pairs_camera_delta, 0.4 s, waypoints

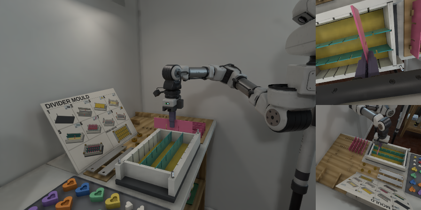R 65 85 757, 3 97 24, 42 -23 88, 2. Base. Camera 397, -3 -97 -24

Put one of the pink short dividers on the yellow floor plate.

position x=-46 y=+30 z=-89 rotation rx=-0.2 ry=-0.2 rz=+0.5 grip=-2
